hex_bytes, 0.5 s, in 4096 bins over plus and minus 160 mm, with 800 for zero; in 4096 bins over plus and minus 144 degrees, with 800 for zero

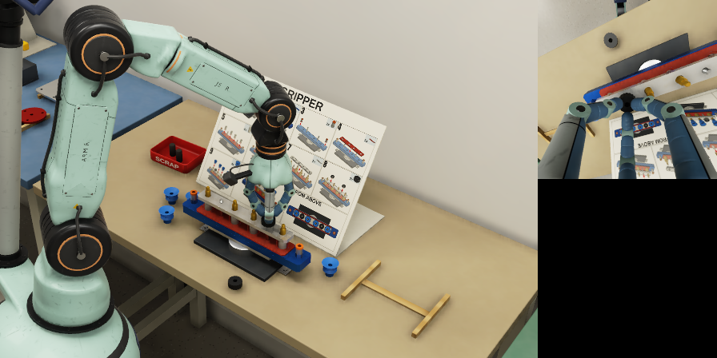R 19 984 1271, -1 100 0, 1 0 100, 14, tips 0 -16 145, 13 7 144, -13 7 144. Base. Camera 1966, 1 58 82, 100 -2 0

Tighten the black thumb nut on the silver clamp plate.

8008008007FA7FF469D9380078C8438A985E85E75D85E85E800800800
